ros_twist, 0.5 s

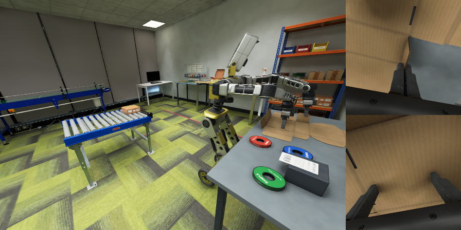R 447 84 815, 7 0 -100, -6 100 0, 99. L 547 253 872, 14 -2 -99, -5 100 -3, 2. Base. Camera 516 -1114 1282, -70 62 -36, 68 73 -6

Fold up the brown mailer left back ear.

right_twist: {linear: {x: 0.000, y: 0.000, z: 0.000}, angular: {x: 0.00, y: 0.00, z: 0.00}}
right_gripper: {position: 0.100}
left_twist: {linear: {x: -0.059, y: -0.006, z: 0.018}, angular: {x: 0.05, y: -0.01, z: 0.01}}
left_gripper: {position: 0.000}
cmd_vel: {linear: {x: 0.000, y: 0.000}, angular: {z: 0.000}}
